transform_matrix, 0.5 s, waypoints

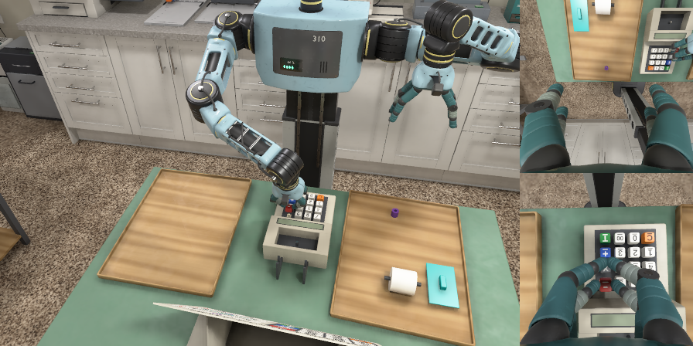R 406 15 83, -42 -1 -91, 0 100 0, 0, tips 19 -5 131, 19 8 131, -19 14 131, -19 -17 131. L 357 314 370, 0 0 -100, 0 -100 0, 112, tips 19 66 131, 19 -66 131, -19 -66 131, -19 66 131. Base. Camera 1225 159 909, -73 -20 -66, -24 97 -4
right matrix: -0.905 -0.004 -0.425 0.406 -0.002 1.000 -0.005 0.015 0.425 -0.004 -0.905 0.083; gripper: 0.000; thumb: 0.019 -0.005 0.131; index: 0.019 0.008 0.131; middle: -0.019 0.014 0.131; ring: -0.019 -0.017 0.131
left matrix: 1.000 0.000 -0.002 0.357 0.000 -1.000 -0.002 0.314 -0.002 0.002 -1.000 0.370; gripper: 0.112; thumb: 0.019 0.066 0.131; index: 0.019 -0.066 0.131; middle: -0.019 -0.066 0.131; ring: -0.019 0.066 0.131
base: 0.000 0.000 0.000

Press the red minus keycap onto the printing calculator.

right matrix: -0.907 0.006 -0.421 0.406 0.007 1.000 -0.001 0.014 0.421 -0.004 -0.907 0.075; thumb: 0.019 -0.002 0.129; index: 0.019 0.003 0.129; middle: -0.019 0.009 0.129; ring: -0.019 -0.012 0.129
left matrix: 1.000 0.000 -0.001 0.357 0.000 -1.000 -0.001 0.313 -0.001 0.001 -1.000 0.370
